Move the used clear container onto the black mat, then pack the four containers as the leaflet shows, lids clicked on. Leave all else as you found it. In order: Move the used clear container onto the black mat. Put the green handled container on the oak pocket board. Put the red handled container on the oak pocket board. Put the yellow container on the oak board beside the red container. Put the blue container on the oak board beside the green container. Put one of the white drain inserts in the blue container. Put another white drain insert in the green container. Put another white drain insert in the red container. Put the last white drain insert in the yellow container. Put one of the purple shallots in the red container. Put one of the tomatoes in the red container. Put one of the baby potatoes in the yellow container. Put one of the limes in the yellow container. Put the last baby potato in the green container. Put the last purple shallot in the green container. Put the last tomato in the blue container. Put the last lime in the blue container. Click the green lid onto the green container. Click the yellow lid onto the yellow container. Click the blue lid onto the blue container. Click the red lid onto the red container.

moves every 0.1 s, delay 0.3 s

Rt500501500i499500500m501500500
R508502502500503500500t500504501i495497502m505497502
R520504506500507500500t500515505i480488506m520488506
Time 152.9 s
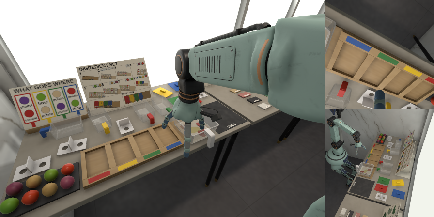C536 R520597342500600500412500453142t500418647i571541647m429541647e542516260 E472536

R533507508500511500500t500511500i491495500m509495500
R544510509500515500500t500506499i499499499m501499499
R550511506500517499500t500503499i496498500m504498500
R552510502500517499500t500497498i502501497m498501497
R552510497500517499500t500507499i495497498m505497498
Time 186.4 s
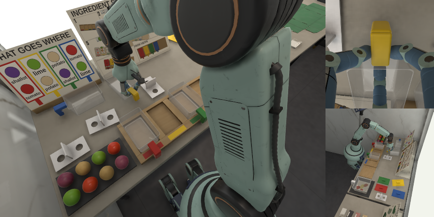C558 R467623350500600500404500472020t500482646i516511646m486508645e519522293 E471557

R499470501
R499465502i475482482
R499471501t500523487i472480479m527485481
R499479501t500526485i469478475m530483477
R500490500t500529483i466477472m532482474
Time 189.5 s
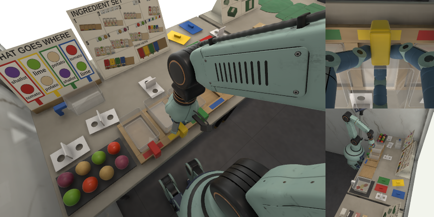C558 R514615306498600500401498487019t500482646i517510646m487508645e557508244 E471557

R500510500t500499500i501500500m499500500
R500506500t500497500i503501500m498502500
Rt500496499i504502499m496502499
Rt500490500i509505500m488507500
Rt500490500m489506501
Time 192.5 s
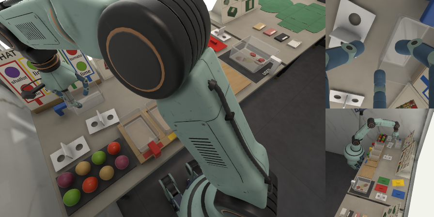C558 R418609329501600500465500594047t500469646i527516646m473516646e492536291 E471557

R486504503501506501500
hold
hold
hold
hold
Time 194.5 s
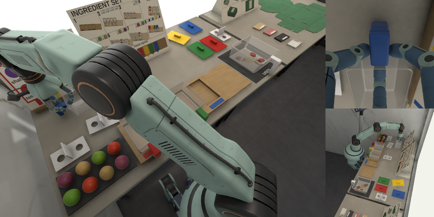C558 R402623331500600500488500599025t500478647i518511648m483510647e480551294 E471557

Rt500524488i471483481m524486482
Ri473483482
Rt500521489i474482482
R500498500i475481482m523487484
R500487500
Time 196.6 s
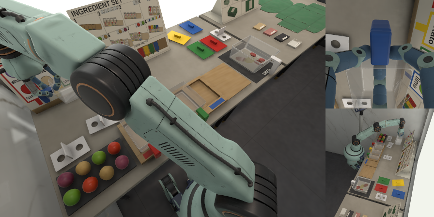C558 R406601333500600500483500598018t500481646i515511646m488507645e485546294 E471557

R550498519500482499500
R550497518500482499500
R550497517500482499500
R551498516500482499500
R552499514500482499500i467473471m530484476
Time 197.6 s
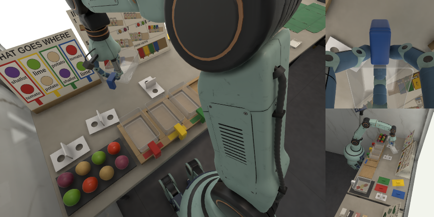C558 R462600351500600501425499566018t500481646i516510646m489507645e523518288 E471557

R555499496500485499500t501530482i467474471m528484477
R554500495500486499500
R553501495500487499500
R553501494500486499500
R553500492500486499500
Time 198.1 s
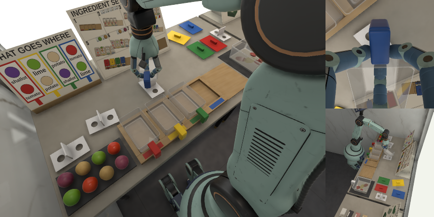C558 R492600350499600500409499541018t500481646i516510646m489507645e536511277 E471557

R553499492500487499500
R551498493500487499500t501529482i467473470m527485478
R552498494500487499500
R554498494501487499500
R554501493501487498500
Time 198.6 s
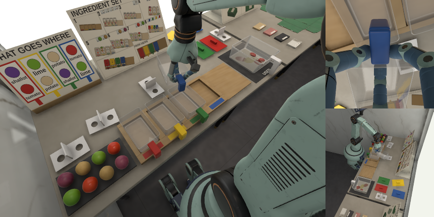C558 R522600346499600500401499517018t500481646i516510646m489507645e541509265 E471557

R552507492500487498500
R547518493500489499500t501529482m526485479
R538528494500491499500
R524530496
R509526499500498499500
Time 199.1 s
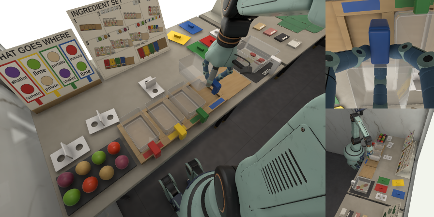C558 R550602342499600501400499492018t500481646i517510646m489507644e539508262 E471557

R501515500t501529483m525485480
R500505500
hold
hold
R498507501499503500500t501529483m524485481
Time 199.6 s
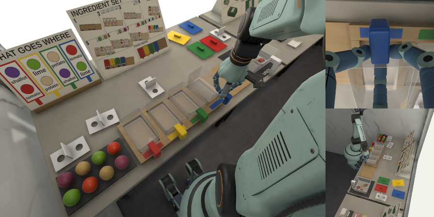C558 R559615340500600501401500485018t500481646i517510646m489507644e540509267 E471557

R497514501498505501500t501523488i472481480m519488487
R497516501499504501500t500508497i490492495m507496497
R499514501t500499500i501500500m499501500
R499508500t500497500i503501500m498502500
Rt500496500i504502500m496503500
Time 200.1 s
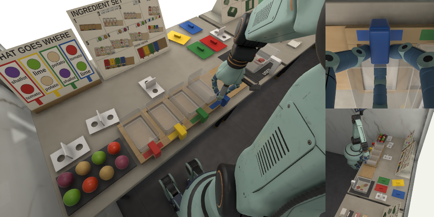C558 R558620341499600499401499490019t500481646i516510647m489507645e541509271 E471557

Rt500490499i508505499m487507501
Rt500489499
Rt500495500i505503500m490505501
hold
R501500500t500503501i497498501m503498501
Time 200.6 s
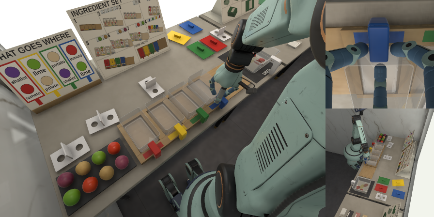C558 R558622341499600499401499490039t500470646i524514646m479513646e541510272 E471557

R503499498500500499500t500504500i496498500m503498500
R504499496501499499500t500505500i495498500m503498500
R503500497t500505500i495497500m504497500
R501500499t500505500i495497500
Rt500505500i495497500m504498500
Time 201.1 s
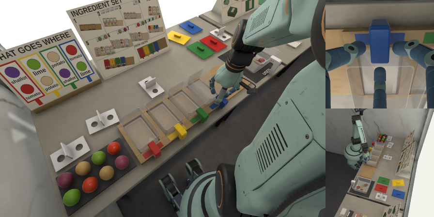C558 R559621340500600500401500489037t500472646i523513647m478513646e541509271 E471557

Rt500505500i495497500m504498500
Rt500505500i495497500m504498500
Rt500505498i493496496m506496497
Rt500516492i479487487m520488488
Rt500526485i468481475m531482476
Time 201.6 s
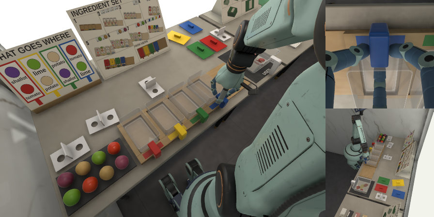C558 R559621340500600500401500489025t500479647i517510647m483510647e541509270 E471557

Rt500523488i472483480m527484481
R500500499t500507497i490494495m509495496
Rt500497501i502501501m497502501
Rt500495501i504502501m495503501
Rt500494500i505503500m494503500
Rt500490500i510505500m491505501
Rt500494500i508504500
Ri505502500m496503500
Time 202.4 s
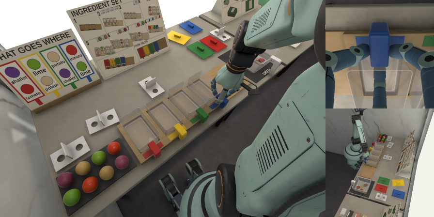C558 R559621340500600500401500489029t500476647i519512647m481511646e541509270 E471557

hold
hold
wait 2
R501488501
R503477503500498500500
R511473512501494499500
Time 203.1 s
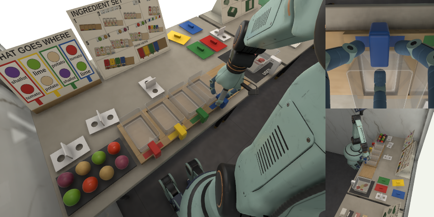C558 R559621339500600500401500489045t500469647i526515647m474515646e541509270 E471557

R520475523502490499500
R525484532503488499500
R527494535504486498500
R528500536505485498500
R527503533504487498500
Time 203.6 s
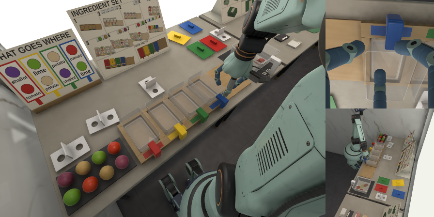C558 R565610347500600503402501478045t500469647i526515647m474516646e541510272 E471557

R521506525503490498500
R513508516503493498500
R506505508
hold
R500500500500500500500
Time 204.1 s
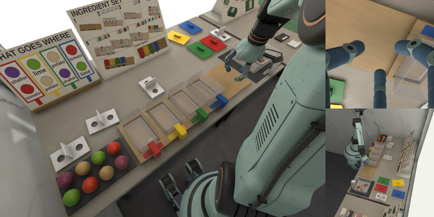C558 R579611363502600509410506456045t500469647i526515647m474516646e547513285 E471557

hold
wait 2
B500497503
B502492507
B504486512
B505481517
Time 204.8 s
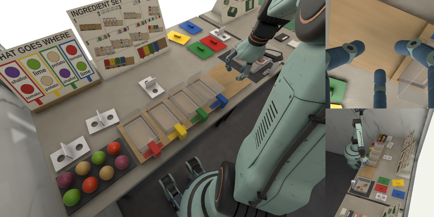C558 R580611365503599510411507455045t500469647i526515647m474516646e547513286 E471557

B506477521
B508473525
B509470527
B509467530
B509465531
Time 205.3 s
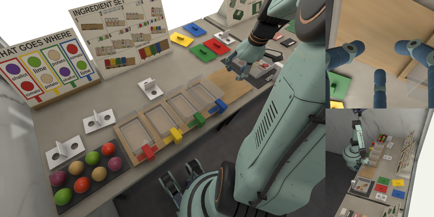C558 R580611365503599510411507455045t500469647i526515647m474516646e547513286 E471557

B510464532
B510465532
B510467531
B509468529
B508471526
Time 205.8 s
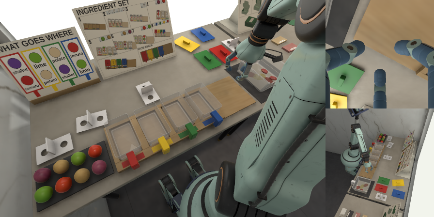C558 R580612365502599510411507455045t500469647i526515647m474516646e547513286 E471557

B507474524
B506479520
B504484515
B503490510
B502495505
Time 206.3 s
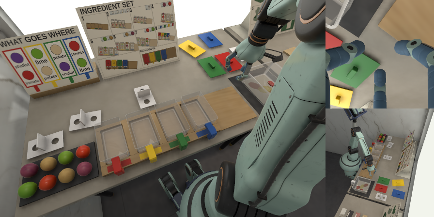C558 R580612365502599510411507455045t500469647i526515647m474516646e546513286 E471557

hold
hold
hold
hold
hold
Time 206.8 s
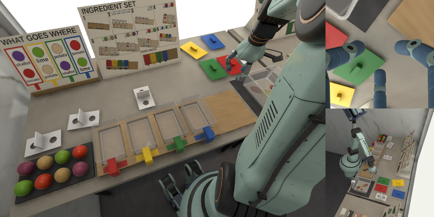C558 R580612365502599510411507455045t500469647i526515647m474516646e547513286 E471557

R506501511500498500500
R513501524501497499500t500501500i499499500m500499500
R519502535501496499500t500505499i494497498m504497499
R523502541502494499500t500501500i499499500m501499500
R525502543502493499500
R527502543503493498500t500499501i501501501
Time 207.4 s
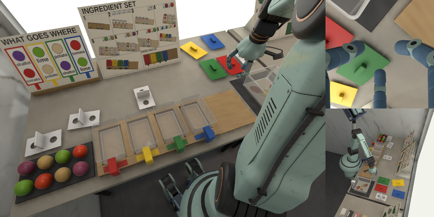C558 R584612372503599511412508452044t500470647i526515647m474515646e551517294 E471557

R527503543503493498500
R527503542503493498500t500501500i499500500
R527502541503493498500m501500501
R527500541503492498500t500502499m500500501
R526501542503492498500t500501500i499499500m501499500
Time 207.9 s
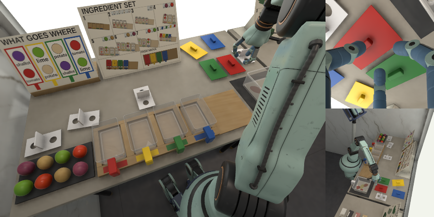C558 R598613395503599514420511441041t500471647i525514647m475514646e562529312 E471557

R525502540503492498500t500501500
R521502533503493498500
R515502523502496498500
R508501511502498499500
hold
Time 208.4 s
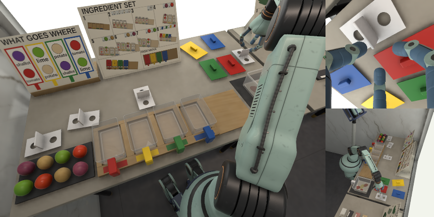C558 R612614418504598518430516430039t500473647i523514647m476514647e574550328 E471557

R500499500
hold
R500501501i499500500
R500508501500499499500t500505498i494497498m506497498
R499515500t500503500i498499500m503498500
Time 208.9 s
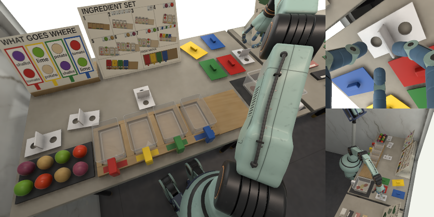C558 R615614422505598520432518429039t500473647i523513647m476514647e576554330 E471557

R499519500t500506498i493496497m507496497
R499521500t500502501i498498501m502499501
R499519500t500503501i497498501m503499501
R499514501t500502501
R499508501t500504500i496498500m503498500
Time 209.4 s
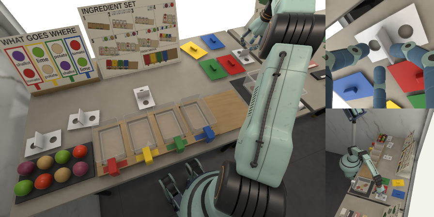C558 R615621422505598520433518428028t500478645i518511645m481511645e575554331 E471557

Rt500505500i495497500m504497500
R500500500t500505500m504498500
Rt500505500i496498500m504498500
Rt500505500i495497500m504498500
Rt500505500m504498500
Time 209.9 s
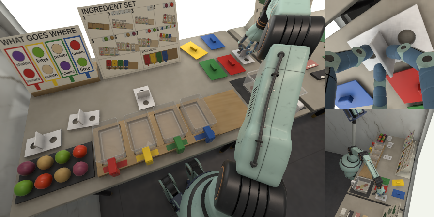C558 R614626422505598520433518428018t500483647i514508647m485509646e575555331 E471557

Rt500505500i499500500m504498500
Rt500506500i500500499m504497500
Rt500506499m501500500
Rt500506499
Rt500511493i484490491m514492491
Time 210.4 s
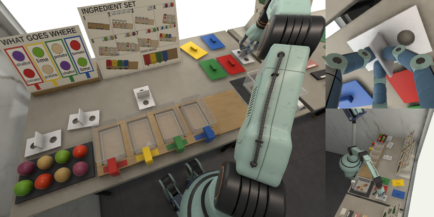C558 R614626423505598520433519428009t500489647i511507648m489506647e575555331 E471557

Rt500521486i471482479m527484479
R500498500t500527478i464478467m533481469
R500487500i466479468
R500474500t500526480i466479469
R500462500m531483471
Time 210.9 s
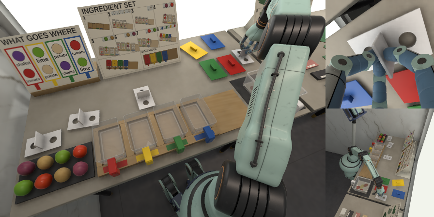C558 R614626422505598520433518428000t500494646i510507646m494503645e575555331 E471557

R500456501i467478469
R501464501
R501476501
R501488500
R500496500
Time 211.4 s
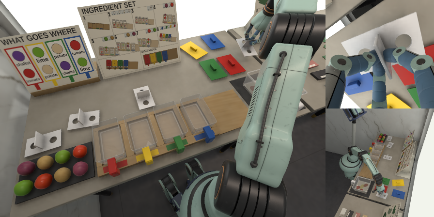C558 R614608423506598520433519428000t500495645i509507646m494502644e576555331 E471557

hold
hold
R489498495499499500500
R476497487
R464496480498498500500
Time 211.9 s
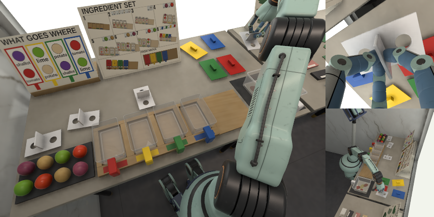C558 R614604423505598520433519428000t500495645i509507646m494502644e577557331 E471557

R458497477
R455499476497498500500
R454500476497498500500
R454500473497498500500
R456500470497498501500
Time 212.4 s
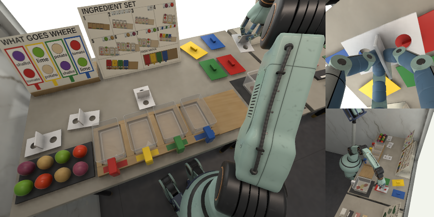C558 R598603414505598518435517426000t500495645i509507646m494502644e563536320 E471557

R459500467497498501500
R463499466497498500500
R465498462497498500500
R467499459497499501500
R470500458497499501500
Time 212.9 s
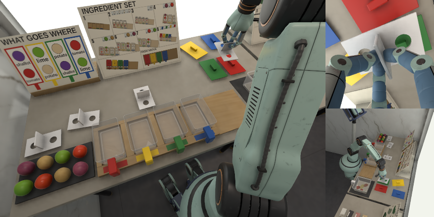C558 R573603397504599514438513423000t500495645i509507646m494502644e549522304 E471557

R473500459498498501500
R476500455498498501500
R478499453497499500500
R479499452497499500500
R479499453498499501500
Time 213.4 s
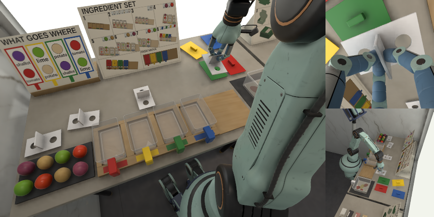C558 R556603375503599511440511420000t500495645i509507646m494502644e542513284 E471557

R480499453498498501500
R480499452497498501500
R480499453
R479500454497499500500
R480503455
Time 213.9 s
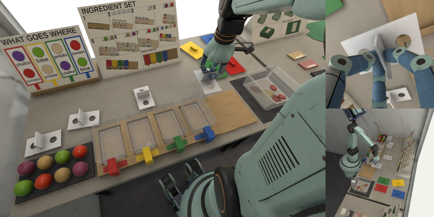C558 R545603348503600508442508419000t500495645i509508646m494502644e540508260 E471557

R484509461498499501500
R490521477498499501500
R496531494
R498534502
R499531502t500520487i474482479m525487480
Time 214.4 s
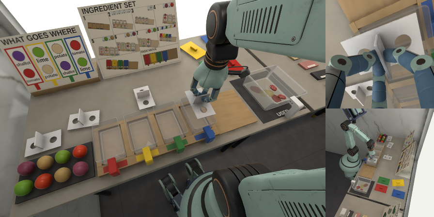C558 R535606324503600505444506417000t500495645i509508646m494502644e545508243 E471557

R500523500t500507496i490493494m509495494
R501515499t500499500i501500500m499500500
R501507500t500497500i502501500m497502500
R500502500t500496500i504502500m496503500
R500500500t500489500i509504499m492506501
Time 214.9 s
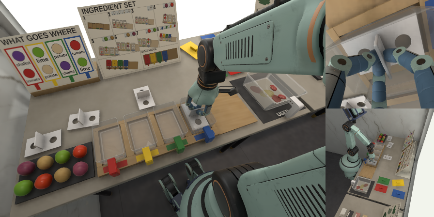C558 R534622324502600504444504417001t500494645i509508647m493502645e544508253 E471557

Rt500489500i510503499m492506501
Rt500491501i505501500
Ri501499501m496503501
R499498500
R497487502
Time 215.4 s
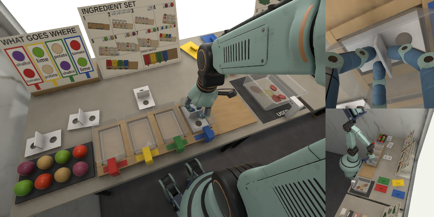C558 R534623324502600504444505417022t500482646i519512646m485508646e544508253 E471557

R493476505t500499500m499501501
R481473514500501500500
R469477523499502501500t500498500i501501500m498501500
R461486529499502501500
R457494531499502501500t500498500i502501500m498501500
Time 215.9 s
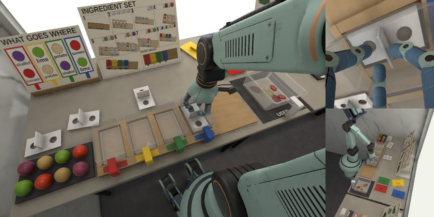C558 R532616326502600504444505417026t500479646i518511647m482510647e545508251 E471557

R457499530499503501500
R457501529499503501500t500498500i502501500m498501500
R454502526499503501500
R452502521499503502500t500497500i502501500m498502500
R449502515500503502500m498501500
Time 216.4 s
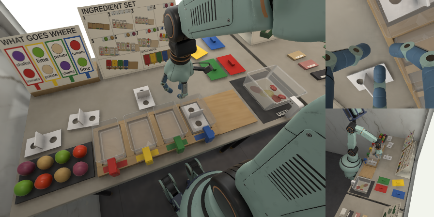C558 R510610341502600502440503420030t500477646i520512647m480511647e539510271 E471557

R451503509500503502500t500498500i502501500m498501500
R462507505499503502500
R476509503
R489507501500501501500
hold
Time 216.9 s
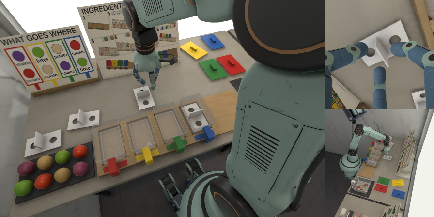C558 R484612350501600500436501424036t500474647i522513647m477513647e529515286 E471557

R500500500
hold
R500501501t500501500i498499499m501499500
R501508501t500504499i494497498m505497498
R501516501t500503500i498499500m502499500
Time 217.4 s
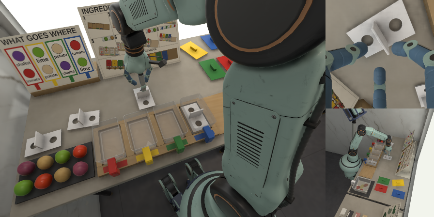C558 R479614351500600500434500425037t500473647i523513647m477513647e527516287 E471557

R500521501t500504499i494497498m506497498
R500522500t500503501i498499501m502499501
R501519500t500504501i497498501m503498501
R502514500t500504501i498499501m502499501
R501508500t500505500i496498500m504498500
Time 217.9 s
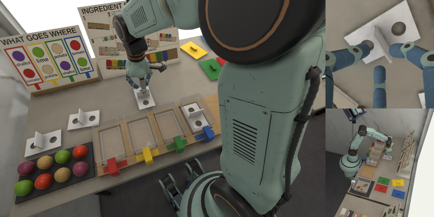C558 R479622351500600500434500425026t500478646i518510646m482511646e525518290 E471557

Rt500506500i495497500m505497500
Rt500506500
Rt500506500i496497500m504497500
Rt500506500i495497500m505497500
Rt500506500i495497500m505497500
